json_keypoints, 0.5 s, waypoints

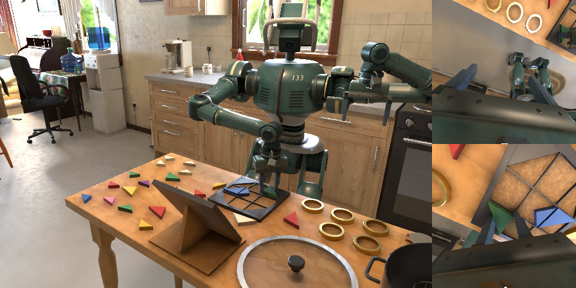R 400 59 35, 0 0 -100, 57 -82 0, 41. L 255 318 282, 0 0 -100, 0 -100 0, 110. Base. Camera 1368 364 590, -82 -44 -36, -46 89 -1
{"right": {"points": [400.1, 58.9, 155.2, 382.5, 83.8, 35.2, 417.4, 34.0, 35.2]}, "left": {"points": [254.5, 318.5, 402.3, 254.6, 253.4, 282.3, 254.5, 383.4, 282.2]}, "base": [0.0, 0.0, 0.000]}

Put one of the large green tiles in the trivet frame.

{"right": {"points": [399.3, 60.1, 150.4, 382.5, 84.2, 30.4, 415.8, 35.9, 30.4]}, "base": [0.3, 0.4, 0.000]}
